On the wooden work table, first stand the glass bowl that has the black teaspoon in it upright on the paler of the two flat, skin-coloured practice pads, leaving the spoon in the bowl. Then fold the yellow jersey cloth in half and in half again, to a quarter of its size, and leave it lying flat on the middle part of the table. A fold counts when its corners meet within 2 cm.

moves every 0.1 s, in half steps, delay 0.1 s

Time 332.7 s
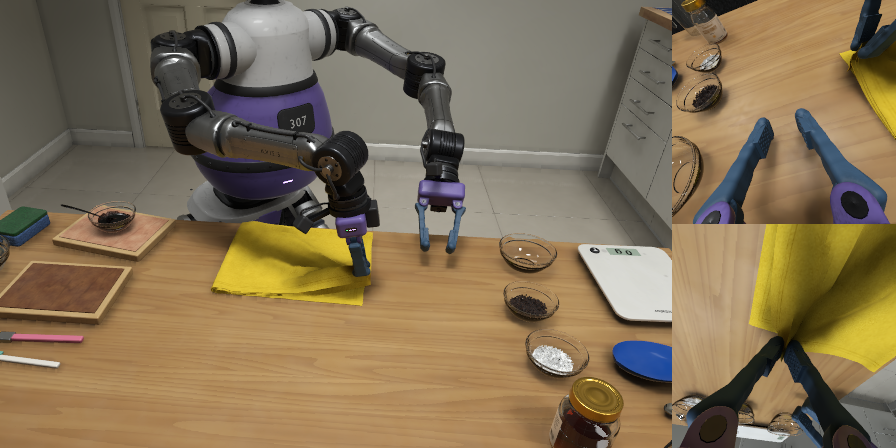C532 R517643442520598500502500600003e438592485 L552641459490557419401501513029e557596583

R501512514
R501510514
R501510514
R501510516
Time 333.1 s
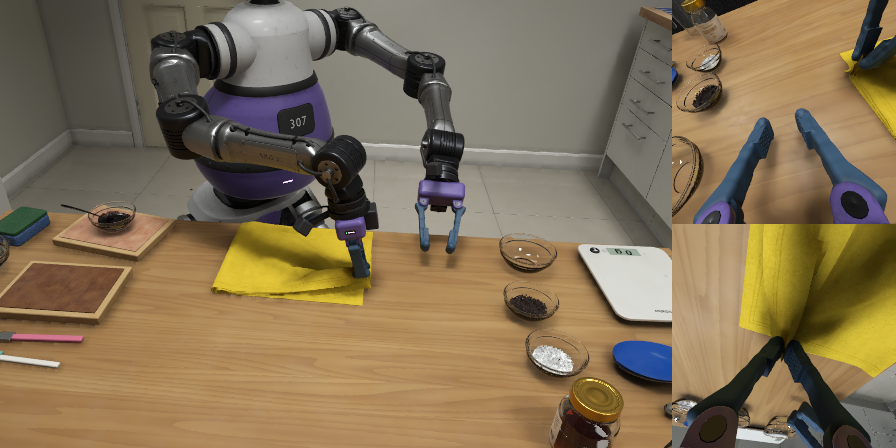C532 R517646445520598500502500600003e435594484 L552641459490557419401501513029e557596583

R501510516
R501508514
R501506510
R499504508
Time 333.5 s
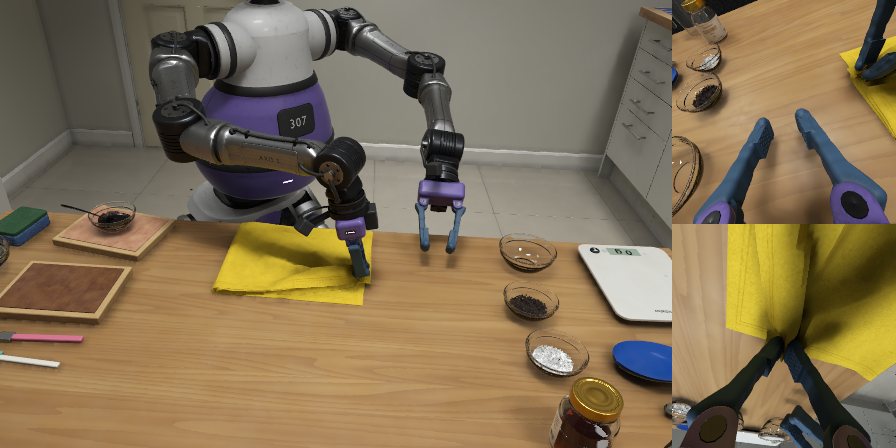C532 R517648448520598500502500600003e434595484 L552641459490557419401501513029e557596583

R500504504
R500502502
hold
R500500500
